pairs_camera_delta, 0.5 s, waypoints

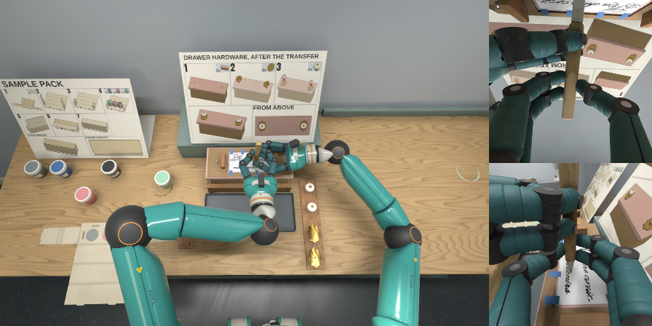R 40 -12 865, -98 9 18, 0 -91 42, 8, tips 0 -13 144, 12 12 144, -12 12 145. L 38 -27 816, -4 -81 59, -100 2 -3, 10, tips 0 14 145, 12 -13 146, -12 -13 146. Base. Camera 956, 0 -42 -91

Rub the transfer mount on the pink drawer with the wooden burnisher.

R: position x=-19 y=+4 z=+0 rotation rx=+0.1 ry=+0.1 rz=-0.2 grip=-8 thumb thumb_x=+0 thumb_y=+22 thumb_z=-12 index index_x=+0 index_y=-20 index_z=-9 middle middle_x=+0 middle_y=-18 middle_z=-9 | L: position x=-20 y=+2 z=+1 rotation rx=+0.0 ry=+0.3 rz=+0.0 grip=-10 thumb thumb_x=+0 thumb_y=-26 thumb_z=-13 index index_x=+0 index_y=+21 index_z=-10 middle middle_x=+0 middle_y=+21 middle_z=-10 | base forward=+0 left=+0 turn_left=+0.0
